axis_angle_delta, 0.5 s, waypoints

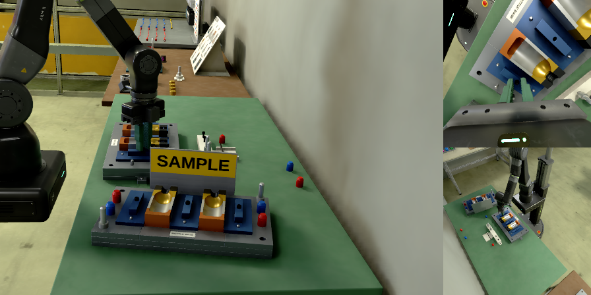R 386 54 932, 0 0 -100, 73 68 0, 16. Base. Camera 423 -1146 1412, 13 92 -37, 99 -12 6

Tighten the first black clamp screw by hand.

position: 0.0 0.0 -0.1; rotation: 0.00 0.00 1.00 35.2
base: 0.0 0.0 0.0
